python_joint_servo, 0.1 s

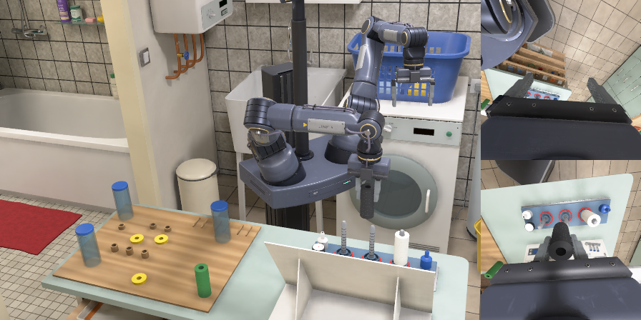R joints 14 45 53 76 -51 90 91, 525 -132 260, -1 0 -100, 76 65 -1, 38. L joints -32 -31 -16 116 -24 88 -19, 248 281 353, 17 -11 -98, 56 83 0, 110. Torso joints 588. Base. Camera 1595 -1024 1125, -80 37 -47, 46 89 -8
right.servo_j([0.243, 0.777, 0.932, 1.328, -0.883, 1.569, 1.589])
right.gripper.move(0.038)
left.servo_j([-0.555, -0.539, -0.275, 2.027, -0.415, 1.544, -0.326])
left.gripper.move(0.110)
torso.move(0.588)
base.move(0.000, 0.000, 0.000)

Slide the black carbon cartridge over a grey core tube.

right.servo_j([0.209, 0.829, 0.909, 1.293, -0.912, 1.546, 1.597])
right.gripper.move(0.030)
left.servo_j([-0.555, -0.541, -0.275, 2.029, -0.414, 1.545, -0.326])
